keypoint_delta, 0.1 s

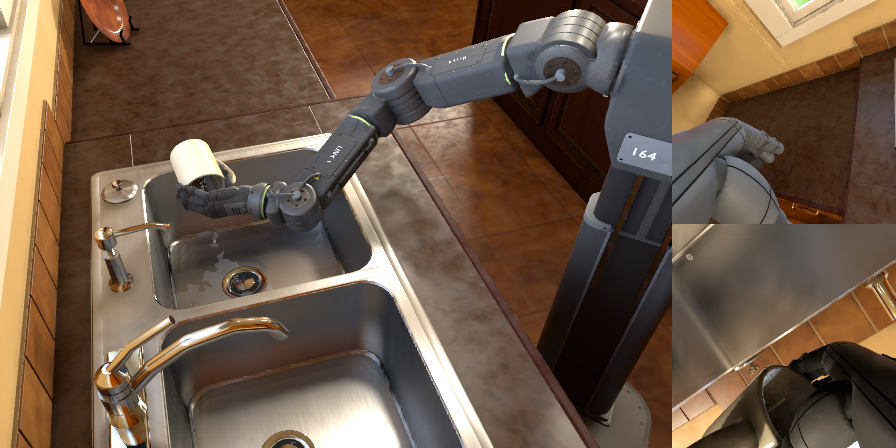R -246 723 880, -62 -13 77, -78 22 -59, 77, tips 12 -4 105, 19 88 104, 4 82 107, -10 79 103, -23 81 89. L 313 356 360, 0 100 0, 48 0 88, 81, tips 13 10 103, 18 -89 104, 3 -90 105, -11 -90 102, -24 -88 86. Camera 943, 0 68 73, 100 0 0

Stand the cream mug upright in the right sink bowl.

R505492503488560497514546509t497539499i498477504m500484499r501494500l500501499 L500500500501500500501500500
